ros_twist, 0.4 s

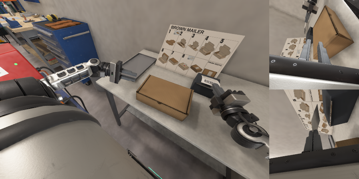R 551 -85 984, 89 46 -3, -3 0 -100, 0. L 388 257 984, 38 -91 -17, -23 8 -97, 20. Base. Head 36 48. Camera 104 46 1281, 54 39 -74, 59 -81 0

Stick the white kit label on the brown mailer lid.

right_twist: {linear: {x: -0.054, y: 0.029, z: 0.056}, angular: {x: 0.00, y: 0.00, z: 0.00}}
right_gripper: {position: 0.000}
left_twist: {linear: {x: 0.095, y: -0.026, z: 0.043}, angular: {x: 0.41, y: 0.08, z: -0.12}}
left_gripper: {position: 0.024}
cmd_vel: {linear: {x: 0.000, y: 0.000}, angular: {z: 0.000}}
head: {pan: 0.00, tilt: 0.00}
